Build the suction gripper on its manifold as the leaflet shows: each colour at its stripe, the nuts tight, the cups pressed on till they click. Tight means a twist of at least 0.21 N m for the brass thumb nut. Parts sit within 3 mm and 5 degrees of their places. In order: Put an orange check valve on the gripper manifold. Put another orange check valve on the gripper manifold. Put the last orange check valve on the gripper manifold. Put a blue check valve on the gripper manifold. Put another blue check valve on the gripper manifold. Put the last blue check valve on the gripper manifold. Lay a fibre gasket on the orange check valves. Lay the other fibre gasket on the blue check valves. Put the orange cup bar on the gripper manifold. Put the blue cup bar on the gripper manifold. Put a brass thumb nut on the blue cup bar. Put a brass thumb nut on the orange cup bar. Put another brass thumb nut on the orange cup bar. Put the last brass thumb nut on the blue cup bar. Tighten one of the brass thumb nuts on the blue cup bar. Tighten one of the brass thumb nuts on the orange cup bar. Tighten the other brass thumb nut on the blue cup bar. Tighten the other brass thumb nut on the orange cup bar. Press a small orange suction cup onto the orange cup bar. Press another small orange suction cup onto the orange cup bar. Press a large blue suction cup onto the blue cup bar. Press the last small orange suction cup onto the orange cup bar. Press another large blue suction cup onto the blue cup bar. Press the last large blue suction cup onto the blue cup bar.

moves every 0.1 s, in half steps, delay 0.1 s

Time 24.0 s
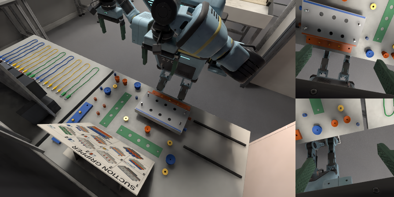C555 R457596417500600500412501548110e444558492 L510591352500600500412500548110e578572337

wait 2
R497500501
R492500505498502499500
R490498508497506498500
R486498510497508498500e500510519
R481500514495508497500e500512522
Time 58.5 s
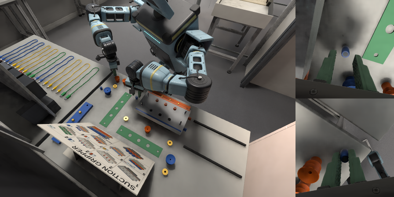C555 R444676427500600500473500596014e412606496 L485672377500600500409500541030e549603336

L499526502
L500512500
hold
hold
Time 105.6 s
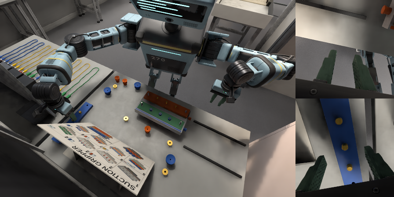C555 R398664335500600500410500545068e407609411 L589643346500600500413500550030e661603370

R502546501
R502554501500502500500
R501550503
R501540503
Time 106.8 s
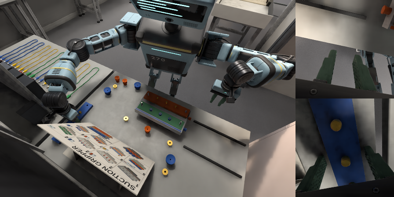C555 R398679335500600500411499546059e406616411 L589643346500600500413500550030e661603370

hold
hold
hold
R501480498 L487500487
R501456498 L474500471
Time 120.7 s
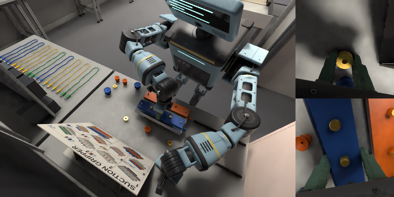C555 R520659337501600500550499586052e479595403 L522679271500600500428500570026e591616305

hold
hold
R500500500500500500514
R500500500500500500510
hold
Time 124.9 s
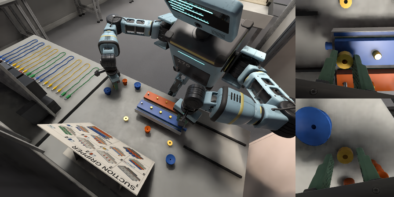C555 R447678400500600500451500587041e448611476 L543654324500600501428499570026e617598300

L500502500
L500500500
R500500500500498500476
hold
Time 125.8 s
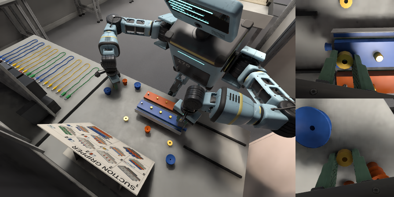C555 R447679400500600500450500587026e448611476 L544655324500600501428499570026e617597300

L500500500500500500511
hold
hold
L498490499
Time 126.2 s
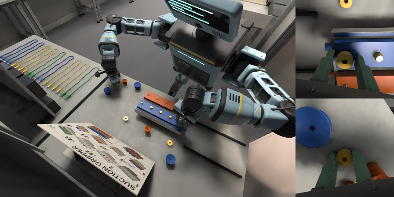C555 R447679400500600500450500587026e448611476 L544655324500600501428500570037e617597300

L498470496
L490462482500494500500
L477470461500480500500
R500500500 L468492446500470500504
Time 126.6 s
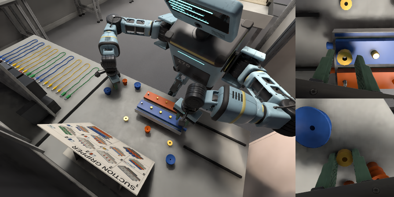C555 R447679400500600500450500587026e448611476 L542649321500600501426499567037e616595301

L464518438498464499500
L467540440498462499500
L471554450497464501500
L479560462499466502500e479522499
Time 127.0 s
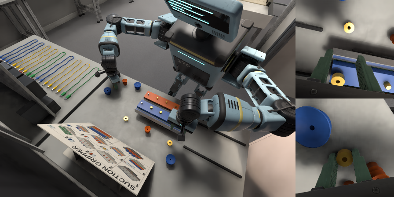C555 R447679400500600500450500587026e448611476 L534654308500600501410500544041e611599301

L488554478499472502500
L495542490499480502500
L498528496500488500500
L499514497500492500500
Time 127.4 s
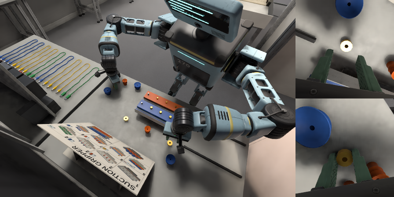C555 R447679400500600500450500587026e448611476 L532664304500600500404500528041e609602300

L500506500
hold
L500500500
hold
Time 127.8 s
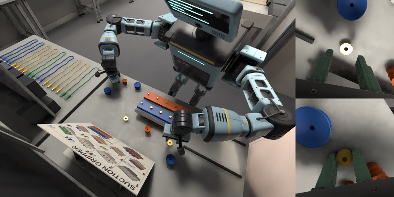C555 R447679400500600500450500587026e448611476 L532666304500600500403500524041e609603300

L499510502
L498530503
L498548503
L496556502
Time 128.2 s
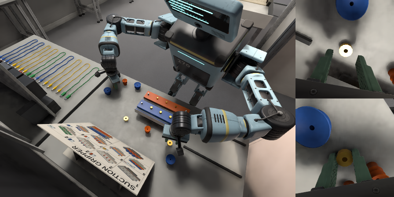C555 R447679400500600500450500587026e448611476 L532670304500600501403500524041e609605300

L496548502
L499530502
L500516500
hold
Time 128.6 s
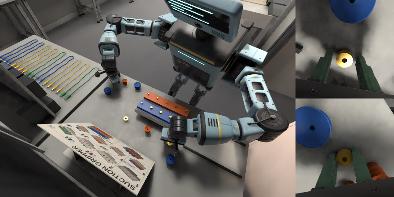C555 R447679400500600500450500587026e448611476 L531679304500600501403500524041e607609300

hold
L500500500500500500475
hold
hold
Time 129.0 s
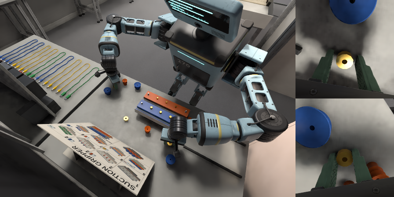C555 R447679400500600500450500587026e448611476 L531679304500600500403500524031e607610300

hold
hold
hold
R508482495
R519466489500498500500
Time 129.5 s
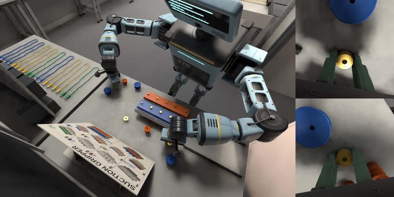C555 R447679400500600500450500587026e448611476 L531679304500600500403500524027e607610300

R541454474500492500500
R563452462500488500500
R577450452500486500500e499472442
R581452450500484500500e504468436
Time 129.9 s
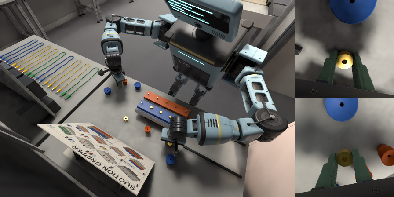C555 R458669393500600500445500583026e448608471 L531679304500600500403500524027e607610300

R582454448500484500500e506468432
R583454449501486498500
R583454449500486500500
R584458448500484500500
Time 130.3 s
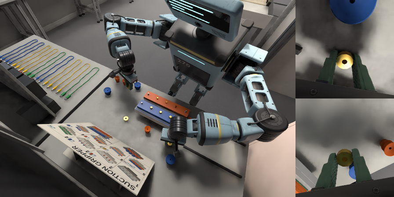C555 R476658382500600500435500576026e449601456 L531679304500600500403500524027e607610300

R584460448500484500500e528468418
R584462448500486500500e531466423
R573472454500488500500
R556484465500490500500
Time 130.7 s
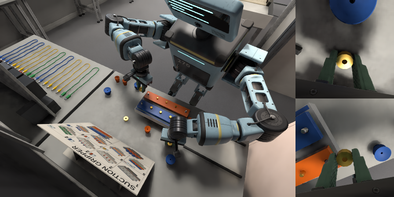C555 R495650370499600500427499568026e455594438 L531679304500600501403500524027e607610300

R535496475498492499500
R520506487
R508506495
R503502499500498500500
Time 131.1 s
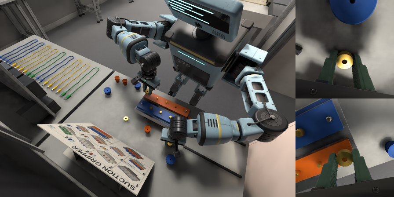C555 R502649366500600500424500565026e459593430 L531679304500600500403500524027e607610300

R500500500
hold
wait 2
R503502507501500498500
R507504512
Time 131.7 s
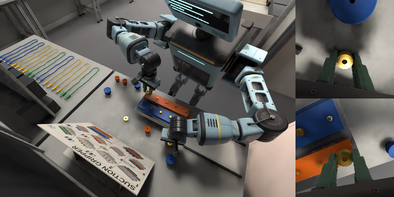C555 R502649366500600500423500564026e459594429 L531679304500600500403500524027e607610300

R505506510499500497500
R504508505
R502510501
R502514501
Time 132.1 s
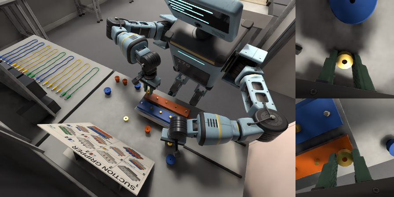C555 R503651367501600500423501564026e458595430 L531679304500600500403500524027e607610300

R500516500
R500516500
R500510500
hold
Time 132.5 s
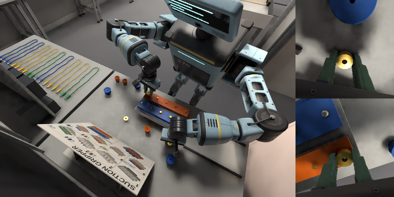C555 R503654368501600500423501564026e458596430 L531679304500600500403500524027e607610300

hold
R500502500500500500514
R500502500500500500511
hold
hold
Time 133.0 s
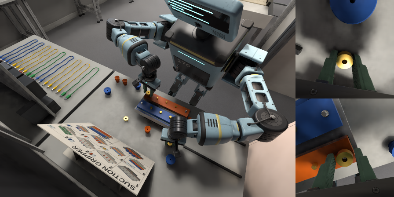C555 R503654368501600500423501564037e458597430 L531679304500600501403500524027e607610300

R498490499
R495472497e506478502
R480464482500494500500e507476500
R460466462500486500500e507494490
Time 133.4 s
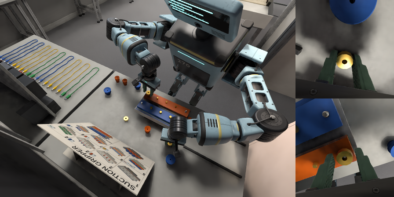C555 R503652367501600500423501564037e458595430 L531679304500600500403500524027e607610300

R441480447502478501504e507506483
R432500439501472503500e508514477
R430516435499470502500e510522471
R430524435499470502500e513524465
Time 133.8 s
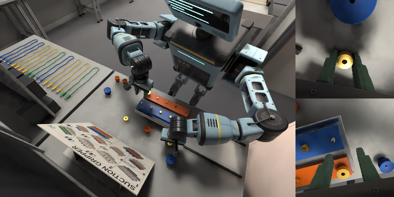C555 R489648355501600501413500549041e460596425 L531679304500600501403500524027e607610300

R431534438499470502500e514524468
R435544443499470502500
R447552453499472502500
R466556468499478502500
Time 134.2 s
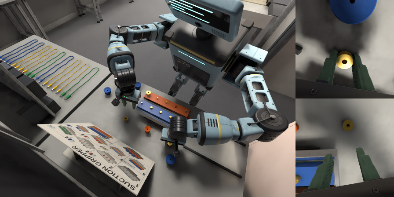C555 R476654344501600500405501531041e463601420 L531679304500600500403500524027e607609300

R482544481499484502500
R491530492499490502500
R497518498499494502500
hold
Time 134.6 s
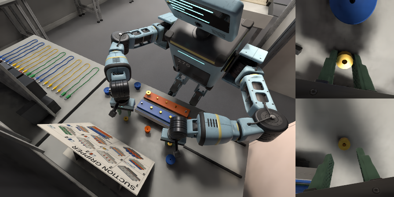C555 R471665339500600500402500518041e464607416 L531679304500600500403500524027e607610300

hold
hold
R500522500
R503544499
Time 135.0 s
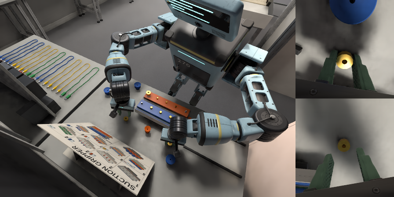C555 R471665339500600500401500517041e464607416 L531679304500600500403500524027e607610300

R503556499e501524496
R501554498e501520498
R500542500
R500524500
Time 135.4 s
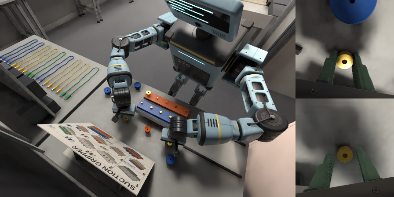C555 R471678339500600500402500517041e464613415 L531679304500600500403500524027e607610300

R500510500
hold
hold
R500500500500500500475
hold
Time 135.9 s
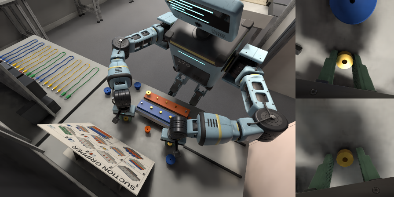C555 R471679339499600500402499517041e464614415 L531679304500600500403500524027e607610300

hold
hold
hold
hold
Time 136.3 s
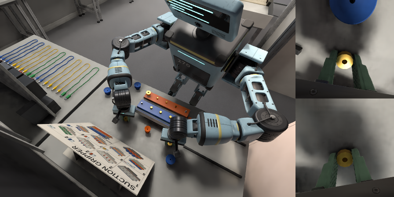C555 R471679339499600500402499517026e464614415 L531679304500600500403500524027e607610300

L500478500
L501454503
L504428505
L507410512e511452502
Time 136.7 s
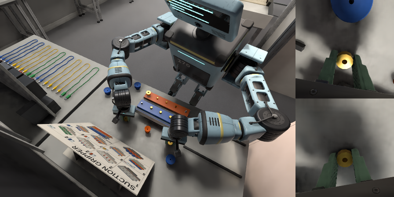C555 R471679339499600500402499517025e464614415 L531674304500600500403500524027e608608300

L515400524e517442507
L525404538e523452505
R502500501 L538424558e531464504
L547442574e533464505
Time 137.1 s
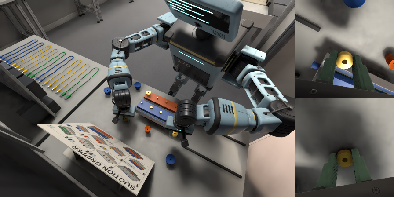C555 R471679339499600500402500517025e464614415 L536652311499600500403499524027e614595301

L555468584
L556486589
L550502578
L538510558500500500500
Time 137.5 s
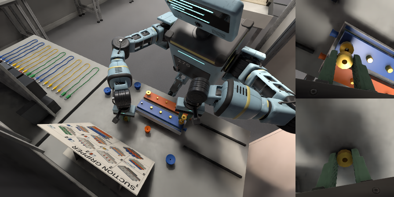C555 R471679339499600500402499517025e464614415 L546646327500600500403500524027e619592301

L522518536
L510518518
L503510507
hold
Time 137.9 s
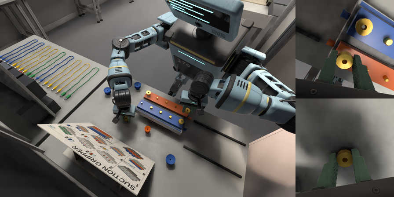C555 R471679339499600500402499517025e464614415 L552649336500600500403500524027e621592301

hold
L502504511501500498500
L506508520e494496501
L505512518503500499500e496496502
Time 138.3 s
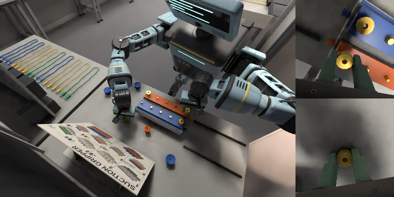C555 R471679339499600500402499517025e464614415 L552650338500600500403500524027e620592301

L502512508
L501512503
L500514500
L500514500
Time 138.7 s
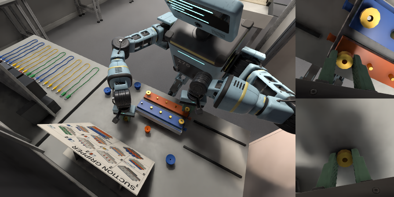C555 R471679339499600500402499517025e464614415 L553653340500600502403500524027e620593301

L500516500
hold
hold
R500482500
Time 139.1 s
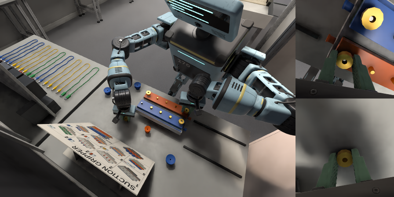C555 R471679339499600500402499517025e464614415 L553655340500600501403500524027e620594301

R503462499
R508442503500494500500
R513430506501488498500
R522428510501478498500e499456509
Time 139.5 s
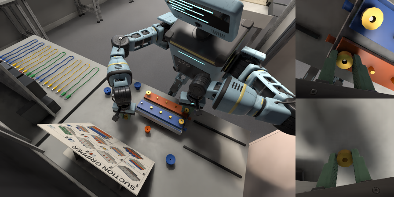C555 R472670340500600500401500514025e464609416 L553655340500600501403500524027e620594301

R535432513502470501500e501460506
R544440517502468501500e501466506
R550446518501468498500
R555454522501468498500
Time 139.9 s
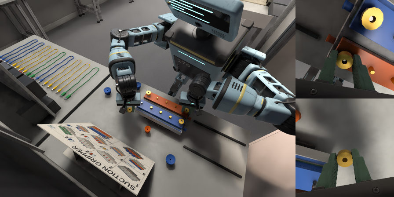C555 R481655343500600500400500492025e464601418 L553655340500600501403500524027e620594301

R558460524500470500500
R552474522502474501500
R542488516501478498500
R525502509501486498500
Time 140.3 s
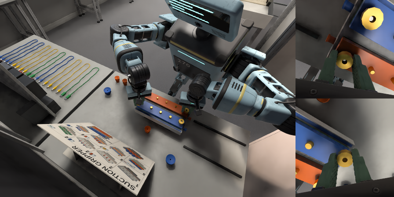C555 R491648347499600500404499473025e464598419 L553655340500600501403500524027e620594301

R511510505500492500500
hold
hold
hold
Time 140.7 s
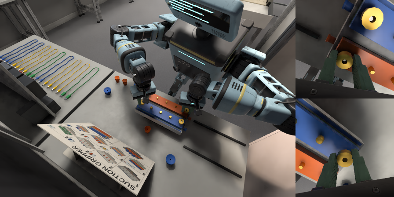C555 R495649348500600500406500466025e464598419 L553655340500600501403500524027e620594301

hold
R498504511501500498500
R494506520
R495508516503500499500
R500508507
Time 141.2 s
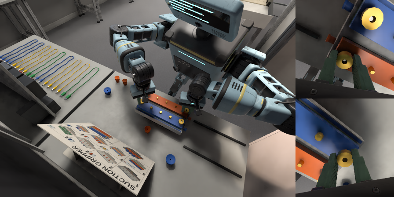C555 R494650351500600500406500466025e462599421 L553655340500600501403500524027e620594301

R501512503
R499514502e498502503
R498516499e498502503
R500514500e499502502
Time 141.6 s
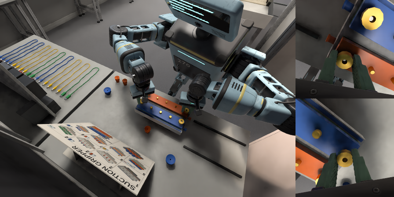C555 R494653352500600501406501466025e462600421 L553655340500600501403500524027e620594301

R500510500
hold
hold
R500502500500544500500 L500504500500538500500
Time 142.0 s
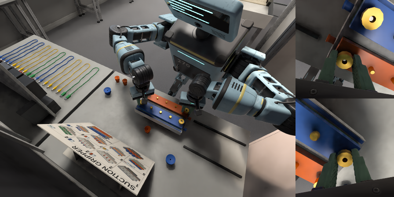C555 R494654351500600501406501466025e462600421 L553655340500600501403500524027e620594301

R500502500500586500500 L500504500500576500500
R500502500499602502500e502488501 L500504500502590501500e499512497
R500502500499604502500 L500504500502590501500
R500502500499602502500 L501504498502592501500
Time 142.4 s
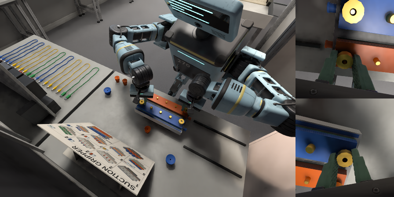C555 R494654351501600501401501517025e462599421 L553655340501600501423500564027e619596300

R500502500499602502500e502486501 L501504498502592501500e498512499
R500502500499604502500 L501504498502590501500
R500502500499604502500 L501504498502590501500
R500502500499602502500e503484502 L501504498503592502500e504510498
